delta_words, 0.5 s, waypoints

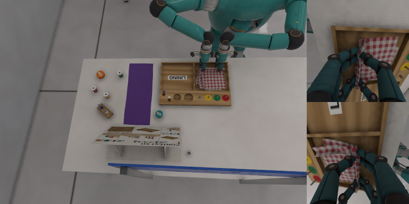R 197 1177 666, -1 98 -19, 4 19 98, 0, tips 0 -10 146, 12 5 147, -12 6 147. L 293 1179 662, -1 98 -18, -5 -19 -98, 0, tips 0 11 146, 12 -5 147, -12 -5 147. Base. Camera 1216, -9 93 36, 100 9 0

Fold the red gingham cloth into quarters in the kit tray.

R left 1 up 2 away 7 tipaway 0 open 1t500510496i500493497m500493497 L right 1 up 2 away 6 tipaway 1t500491496i500506497m500507497 B500500500
